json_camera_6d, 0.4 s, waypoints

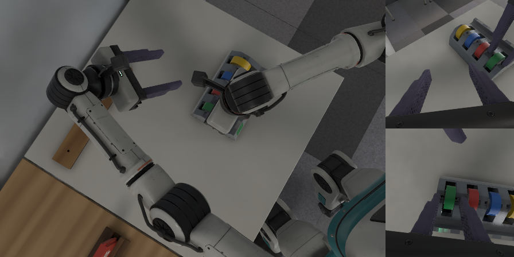R 53 -46 916, -18 6 98, 52 -84 15, 38. L -61 -134 884, 64 -24 74, 50 85 -16, 74. Base. Camera 971, -1 -18 -98
{"right": {"position": [0.053, -0.046, 0.916], "rotation": [-0.838, -0.532, -0.119, 0.515, -0.844, 0.147], "gripper": 0.038}, "left": {"position": [-0.061, -0.134, 0.884], "rotation": [0.591, -0.464, -0.659, 0.497, 0.854, -0.155], "gripper": 0.074}, "base": [0.000, 0.000, 0.000]}

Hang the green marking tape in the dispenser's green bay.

{"right": {"position": [0.052, -0.056, 0.862], "rotation": [-0.838, -0.532, -0.121, 0.515, -0.844, 0.147], "gripper": 0.038}, "left": {"position": [-0.060, -0.134, 0.884], "rotation": [0.591, -0.464, -0.660, 0.497, 0.854, -0.155], "gripper": 0.074}, "base": [0.000, 0.000, 0.000]}
